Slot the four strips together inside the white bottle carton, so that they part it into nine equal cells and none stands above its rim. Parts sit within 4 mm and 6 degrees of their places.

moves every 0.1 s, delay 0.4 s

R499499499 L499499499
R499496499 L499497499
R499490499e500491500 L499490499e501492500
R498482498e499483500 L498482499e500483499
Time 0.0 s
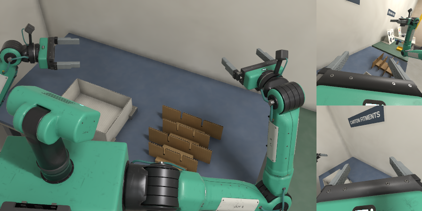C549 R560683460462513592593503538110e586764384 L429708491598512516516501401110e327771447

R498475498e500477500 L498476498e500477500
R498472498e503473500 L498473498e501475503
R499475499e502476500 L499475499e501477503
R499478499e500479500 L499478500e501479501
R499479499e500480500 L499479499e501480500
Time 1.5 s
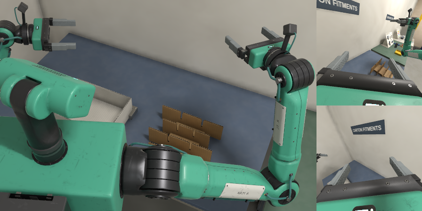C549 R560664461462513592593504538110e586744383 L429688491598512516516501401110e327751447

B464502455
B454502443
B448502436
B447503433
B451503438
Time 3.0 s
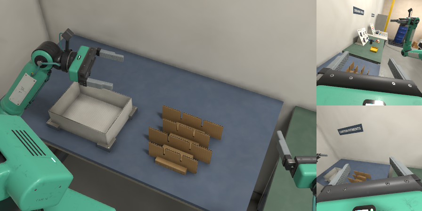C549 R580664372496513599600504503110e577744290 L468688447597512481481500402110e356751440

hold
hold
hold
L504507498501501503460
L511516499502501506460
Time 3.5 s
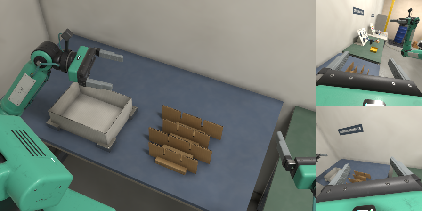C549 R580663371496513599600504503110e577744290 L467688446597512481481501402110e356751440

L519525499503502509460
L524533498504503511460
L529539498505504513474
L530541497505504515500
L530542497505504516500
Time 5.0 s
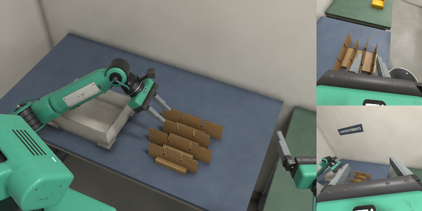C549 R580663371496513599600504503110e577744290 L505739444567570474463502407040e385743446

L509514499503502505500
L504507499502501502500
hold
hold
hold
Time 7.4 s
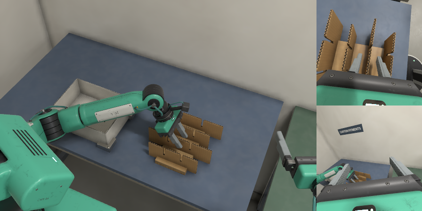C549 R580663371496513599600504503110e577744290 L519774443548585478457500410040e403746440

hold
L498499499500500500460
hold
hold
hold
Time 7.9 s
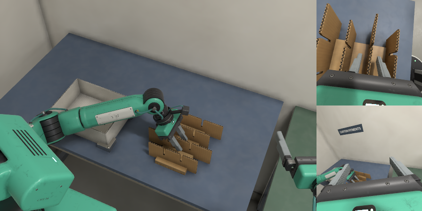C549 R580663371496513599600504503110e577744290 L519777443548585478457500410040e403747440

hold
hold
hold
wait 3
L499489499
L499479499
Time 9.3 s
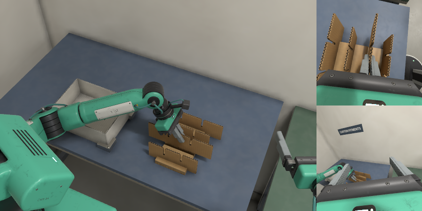C549 R580663371496513599600504503110e577744290 L519767443548585478457500410005e403743441

L460480523500500501500e473495509
L455492525
L455499525
L454499526500500501500
L454499527
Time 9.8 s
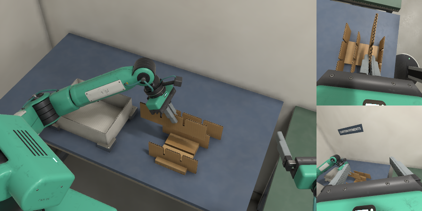C549 R580663371496513599600504503110e577744290 L510745448548585478457501410005e400733447

L454499526500501501500
L454499526500501501500
L454499526500500501500
L455499526500500501500e471499499
L455499526501500501500e472499498
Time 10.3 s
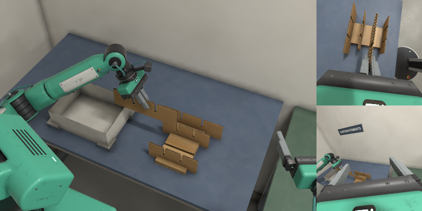C549 R580663371496513599600504503110e577744290 L486745463546586478457500410005e380733450

L454500526
L454499526500500501500
L455499525500500502500
L457501525
L465508520
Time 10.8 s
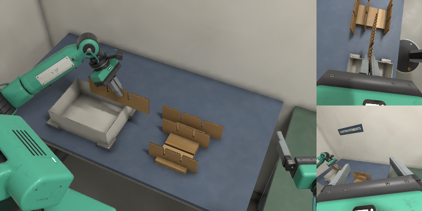C549 R580663371496513599600504503110e577744290 L461745477545587479457500410005e361732450

L474515515
L484517508
L493515503
L498509500
hold
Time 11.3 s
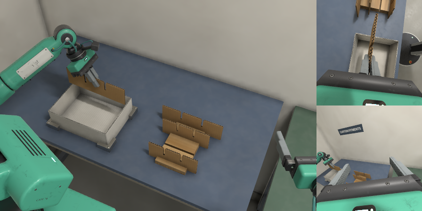C549 R579663371496513599600503503110e577744290 L440747490544587479457500410005e347729448

hold
L499499499
hold
L499502499
L499506499501500499500
L499508499
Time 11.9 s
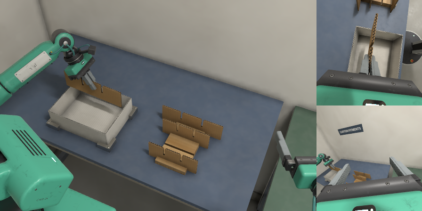C549 R580663371496513599600504503110e577744290 L437752491544588479457500410005e345731446

L499508499
L500507499
L501505498
L501505498
L499506499499500498500
L498510500498500497500
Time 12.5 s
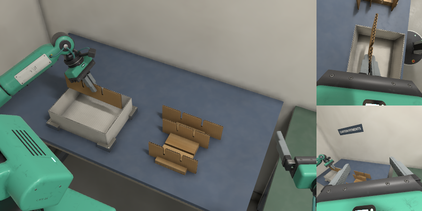C549 R580663371496513599600503503110e577744290 L437756491544587480457501410005e344733445

L497515500499500497500
L498520500
L498524500500500499500
L500526499
L500525499
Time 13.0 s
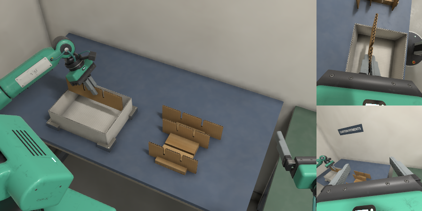C549 R580663371496513599600504503110e577744290 L437760491546586478457500410005e343735444

L499519500
L499512500
L499508499
L499506499
L499504499
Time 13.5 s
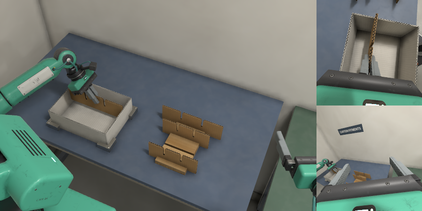C549 R580663371496513599600504503110e577744290 L437773491548585478457501410005e343740442

hold
hold
L499501499500500500519
hold
hold
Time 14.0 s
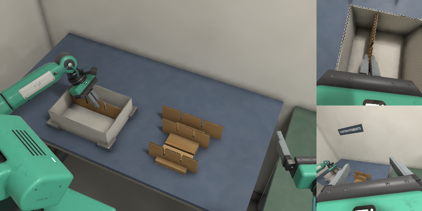C549 R580663371496513599600503503110e577744290 L437778491548585478457501410005e343742441

hold
L499497500
L499489500
L499479499
L499467499
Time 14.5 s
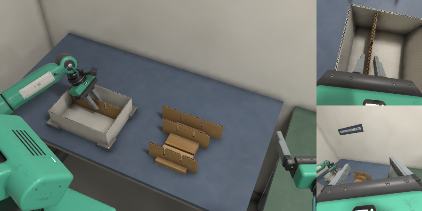C549 R580663371496513599600504503110e577744290 L437779491548585478457501410024e343742441

L501460499500500500516
L507456497
L517460495
L532473492
L545488488499500500500e537501509
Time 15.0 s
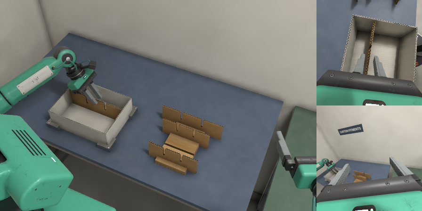C549 R580663371496513599600503503110e577744290 L437768491548585478457501410024e342739442

L550496487e541504507
L551497487500500499500
L551497487
L551498487500500499500
L551498487
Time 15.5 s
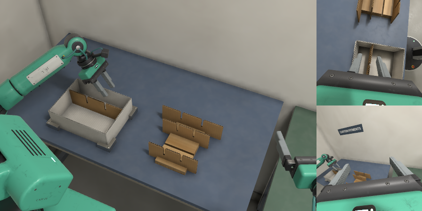C549 R580663371496513599600504503110e577744290 L454754487548585477457500410040e353734448

L551498488500499499500
L550497488
L549497488500500499500
L550499487
L550501487500500499500
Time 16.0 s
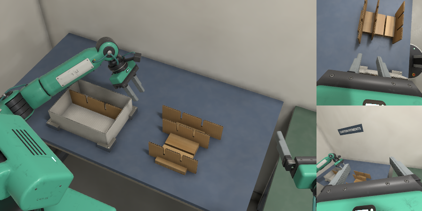C549 R580663371496513599600504503110e577744290 L482753481548584477457500410040e375733450

L550504487500499498500
L548506488e547495486
L543508489500500499500e545495484
L537508490
L526507493
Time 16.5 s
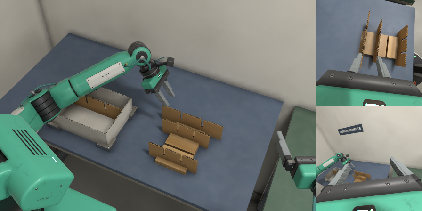C549 R580663371496513599600504503110e577744290 L511753475549584476457500410040e400729448

L516505496
L507502498
hold
hold
L498499500
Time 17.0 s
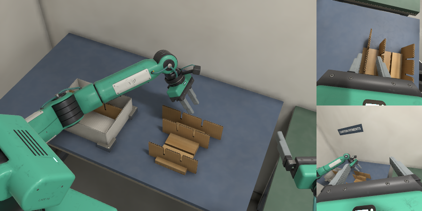C549 R580663371496513599600504503110e577744290 L531758470550583476457500410040e420726441

L498501500
L499508500
L499517500
L498525500
L498530500
L498527500
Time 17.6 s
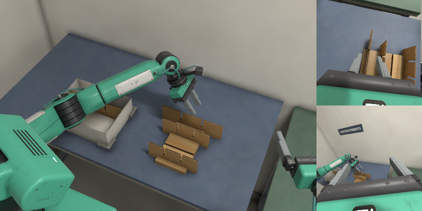C549 R580663371496513599600504503110e577744290 L532759470550583476457500410040e423726440

L498522499
L499514499
L499509499
L498504499
hold
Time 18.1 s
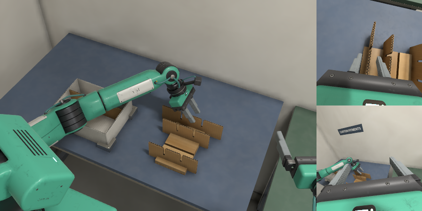C549 R580663371496513599600504503110e577744290 L532772470550583476457500410040e423731438

hold
L499499499500500500460
hold
hold
L498498500
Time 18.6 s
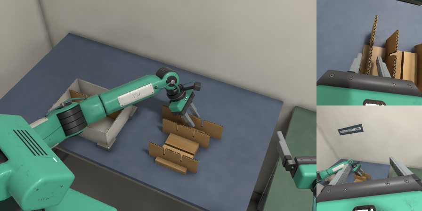C549 R580663371496513599600504503110e577744290 L532777470550583476457500410040e423733437

hold
L498498500500500499500
hold
hold
hold
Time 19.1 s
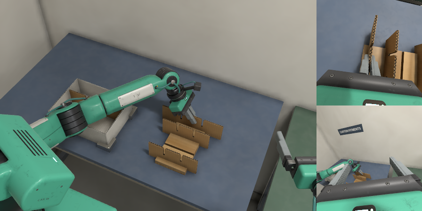C549 R580663371496513599600504503110e577744290 L532777470550583476457500410005e424733437

R493506504498498499460 L499489499
R487514509496495497460 L499478499
R480522515494493496460 L498465499
R475528519493491495460 L498456499
R471534522492489494474 L495449499
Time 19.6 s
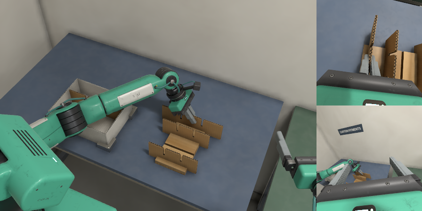C549 R580663371496513599600504503110e577744290 L532777470551583476457500410005e423733437

R469536523491488493500 L489449500e496482508
R469537524490488493500 L474458501
R469537524490488494500 L459470501500500501500
R468537524490488494500 L449485503
R469537523490489493500e503496508 L445495503
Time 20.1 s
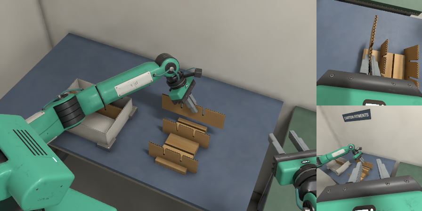C549 R569677380484525595598496518040e575747290 L532758470551583476457500410005e421725441

R470538523490489493500 L443499503
R471537523491488493500 L444500503500501501500
R471537522491488493500 L444501503
R471537522490488494500e503500528 L444501502e455512501
R471537523490488494500e500504535 L444500503
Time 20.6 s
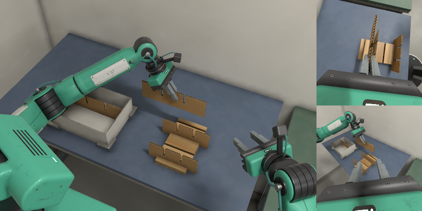C549 R553698394468545584591490540040e576746292 L511744472550583477458501409005e402727449

R471537524490488493500e498506538 L443500503500500501500
R471536523491489493500e494507539 L443500503
R472536522491489493500e491509540 L443500503
R472537522490488493500 L444501503499501501500
R472537522490488493500 L444501503
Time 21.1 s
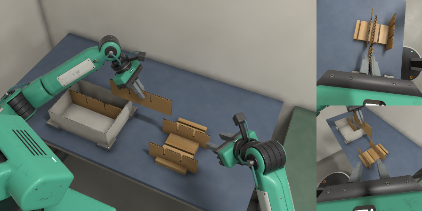C549 R537719408458563565578488562040e577745304 L481744473550584477457501410005e375733451

R472536522491489494500 L444500503500500501500
R473535522491489494500 L446501502
R476531519492490494500 L455508501
R480527516493491495500 L466515501
R486520512495493496500 L481517501500501501500
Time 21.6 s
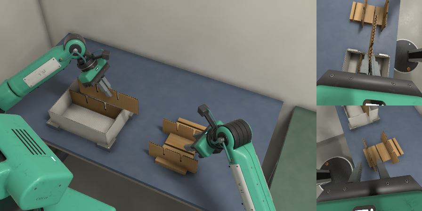C549 R521739421455579542561492579040e573749325 L451744475548584477457501410005e349734447

R491513508497496497500 L493515500
R496506503 L499509499
R499501499500499500500
L500499498
R500499499500500500500
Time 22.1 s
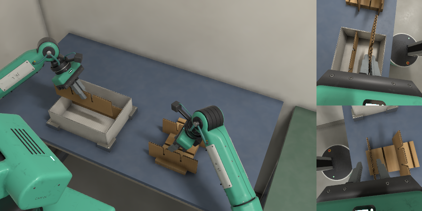C549 R509756431458588522544499590040e565751342 L430750477548585478457501410005e331734439

R500499499
hold
R501498498 L501499499
L501499498
L501499498
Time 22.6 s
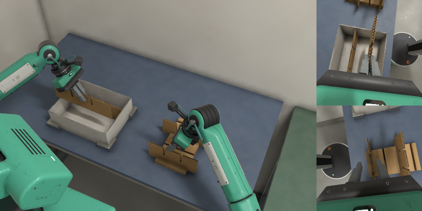C549 R508757432459589520543500590040e564751344 L430752476547585478457501410005e331734439

R500499498
hold
L500499499
L500501499
L501505498
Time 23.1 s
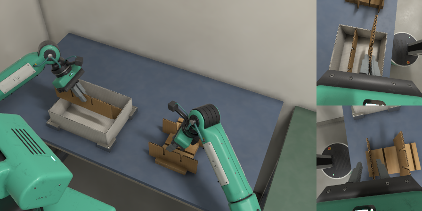C549 R508757432459589520543500590040e564751344 L430752476547585478457500410005e331734439

L502508498
L501507498
L501506499
L501505498501499501500
L501505498500499500500
L500506499499500498500
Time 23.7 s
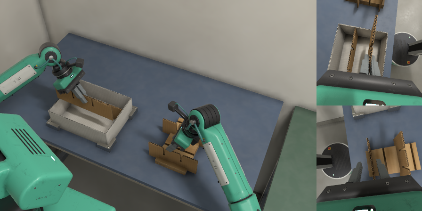C549 R508757432459589520543500590040e564751344 L430755476547585478457500410005e331735439

R499504500 L499510500499500497500
R498513501 L499514499499500497500
R498522502 L499519499
R499528501e493514494 L500524499
R500529500 L500526499
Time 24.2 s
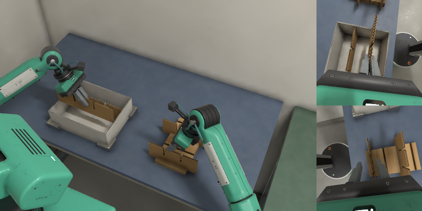C549 R508757432459589520543500590040e564751344 L431758476548585478457500410005e331737438

R500526499 L500525499
R501519499 L500519499
R500513499 L500512499
R500507499500500500460 L500507499
L500506499
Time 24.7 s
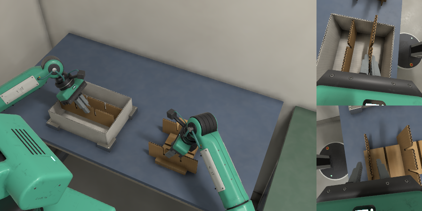C549 R507769433459589520543500590040e562757341 L430770476550583477457501410005e329742435

R500499499 L501504499
hold
hold
hold
hold
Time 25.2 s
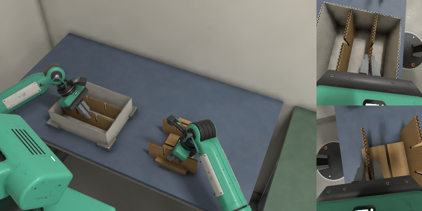C549 R508776433459589520543500590010e561759339 L430777476550583477457501410005e329744433

R500493499 L500501499500500500519
R500486499 L500499499
R500479499 L500490499
R500474499 L500478498
R500467499 L500466498
R500462499 L500457499499500500532
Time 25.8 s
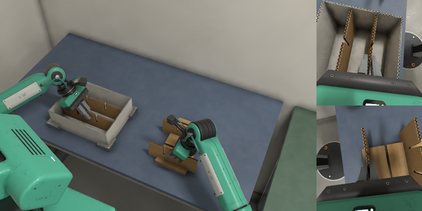C549 R508774433458589520543500590005e562758339 L430778476550583477457500410020e329744433

R499460500501499501500 L501454498496498501500
R497460501502499501500e499489516 L503456497493496502500
R494462504506498503500 L506467496489495502500
R490466508509496504500 L508480496485493503500
R488472510511495505500 L509487496483492504500
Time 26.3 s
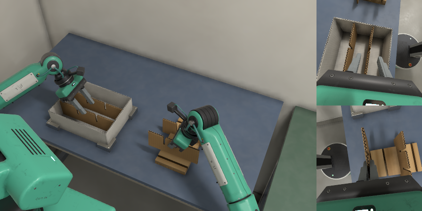C549 R508758433459589520543500590005e564752344 L431762476550583476458499409055e330740436

R486477511512495506500 L509488496483492504500
R486480511512495506500 L509488495483492503500
R486480510512495506500 L509488495483492503500
R486481510512495506500 L509488495483492504500
R486481510512495506500 L509488496483492504500
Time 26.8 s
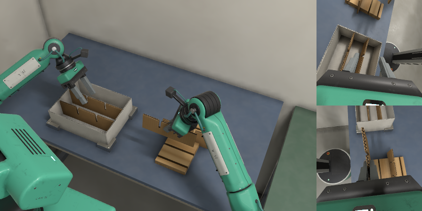C549 R503740437451582529537489592005e563748351 L434749475550578462470474408056e337735441

R486480510512495506500 L510487496483492503500
R487480510512495506500 L509487496483492503500
R486480510512495506500 L509487496484492504500
R487480509512496506500 L509487497484492504500
R487480509512496505500e487508508 L510487497483492503500
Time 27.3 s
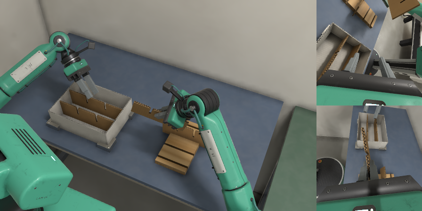C549 R495729443439568541530473591005e559750354 L439742473552566446486444419056e344735445

R486480509512495505500 L510487496483492503500
R487480510512495506500 L510487496484492504500
R487480509512495506500 L509487497484492504500
R487480508512495506500 L510487497483492503500
R487480508512495506500 L510487498483492503500
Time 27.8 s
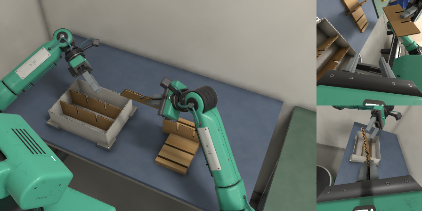C549 R488719449429551548526456586005e554753358 L445736472557550435501420440056e349735446

R487480509513495506500 L510486498483492504500
R487480509512495506500 L510486498483492504500
R487480508511495506500 L510487498483492503500
R488481507511496505500 L510487498484492503500
R490484505510497504500 L510486498484492504500
